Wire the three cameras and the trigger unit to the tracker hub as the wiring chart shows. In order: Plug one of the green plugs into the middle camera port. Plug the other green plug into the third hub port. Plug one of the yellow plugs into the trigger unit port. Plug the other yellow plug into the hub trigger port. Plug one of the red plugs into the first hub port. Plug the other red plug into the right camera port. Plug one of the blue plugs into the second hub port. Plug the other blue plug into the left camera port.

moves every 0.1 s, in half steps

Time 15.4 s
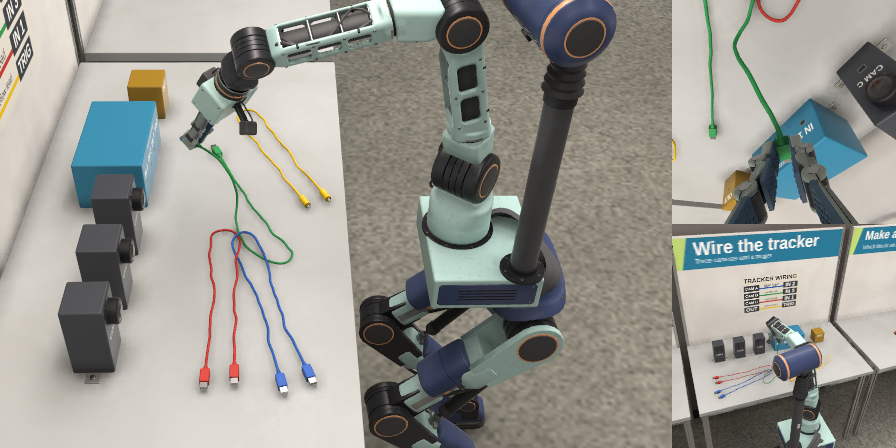C541 R440737586455583532443500418015e557669582

R508500398500474500500
R508508398498474500500
R508520400498474500500
R507528402500474500500
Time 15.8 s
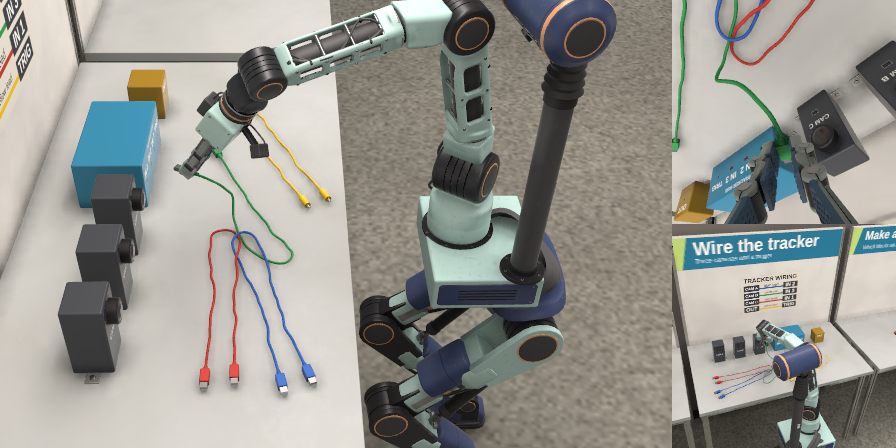C541 R442739564450583522460500408015e558669580

R507538404500474500500
R507546406498474500500
R504550411498474500500
R501554413500472500500
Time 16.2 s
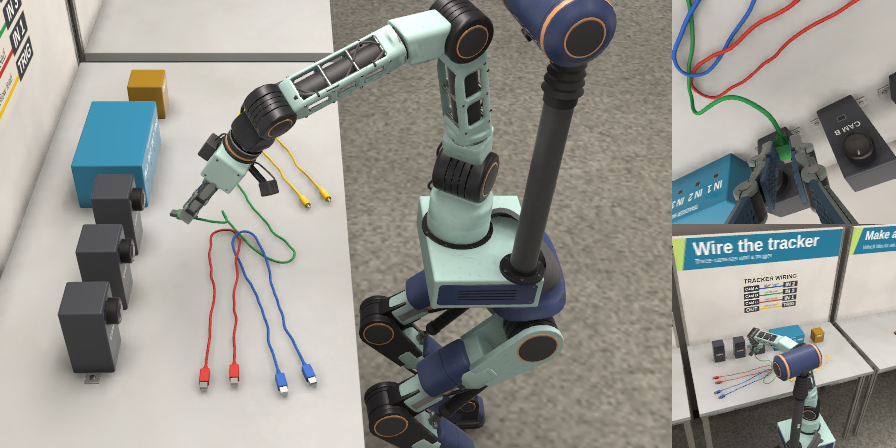C541 R443748543446584512479501402015e556671574

R493558415500472500500e483512456
R485560422498474500500
R476556439498478500500
R471550460498482502500
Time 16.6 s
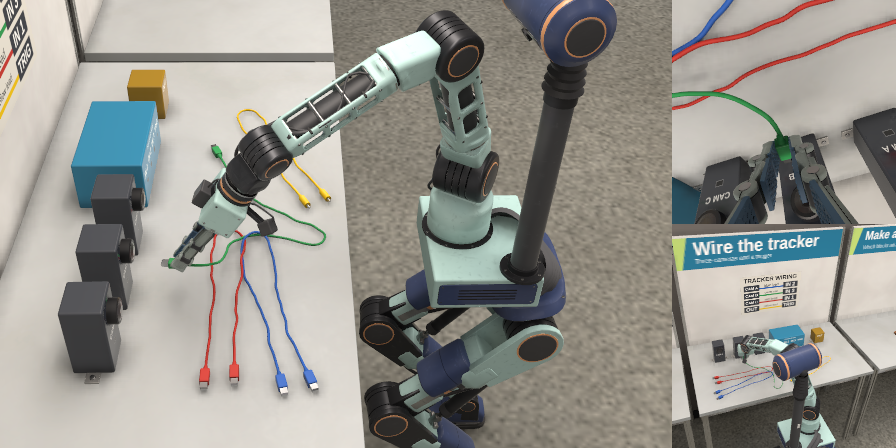C541 R440761527445584502497501400015e551674565

R473534479498486502500
R477522492500490500500
R484512497
R488510500
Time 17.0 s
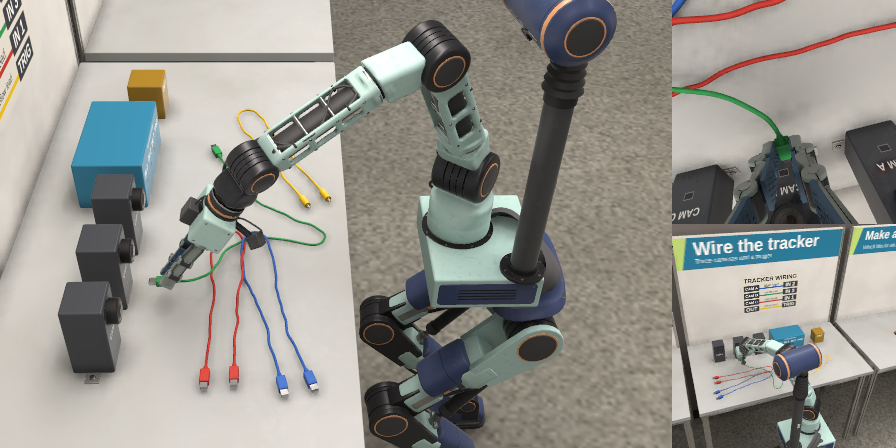C541 R435767524445584498505501400015e546677562

R492506501
R496504501
hold
hold
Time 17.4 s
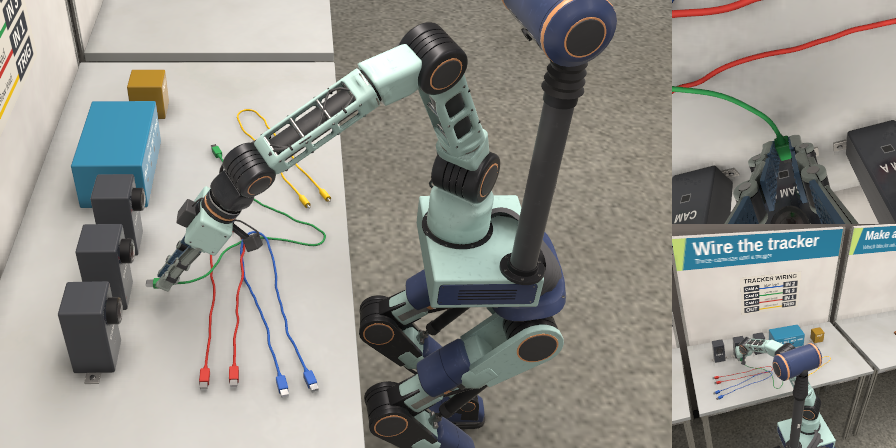C541 R434768524445584498505501400015e545677562

hold
R491498505500500502500
R480496509
R476496512
R476496512500500502500
